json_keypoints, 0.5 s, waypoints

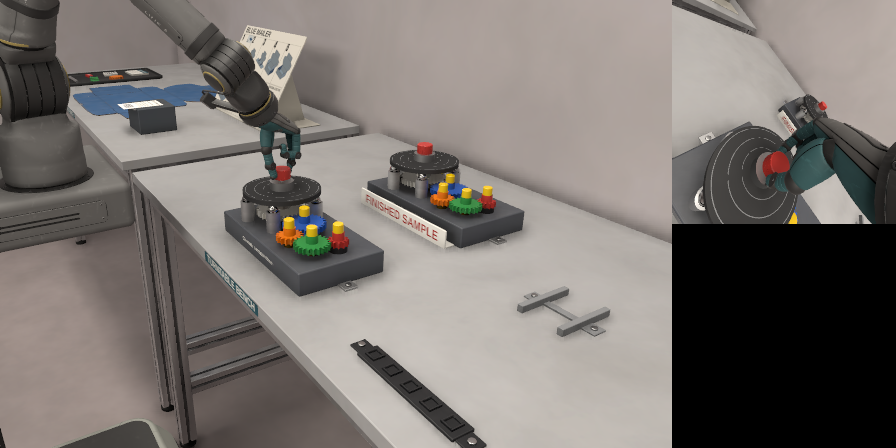R 411 -195 129, 0 0 -100, 98 21 0, 15, tips 9 19 105, 15 55 105, 5 38 58. Base. Camera -37 -1094 457, 48 78 -40, 85 -53 0
{"arm": {"points": [411.3, -195.2, 249.3, 394.1, -198.4, 129.3, 428.6, -191.2, 129.3], "thumb": [9.2, 18.6, 105.0], "index": [14.8, 55.3, 105.0], "middle": [5.4, 37.6, 57.7]}, "base": [0.0, 0.0, 0.000]}

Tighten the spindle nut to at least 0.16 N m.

{"arm": {"points": [411.1, -194.9, 249.5, 390.8, -198.8, 129.4, 431.5, -190.3, 129.5], "thumb": [11.1, 15.4, 104.6], "index": [14.6, 61.7, 105.2], "middle": [5.4, 37.6, 57.0]}}
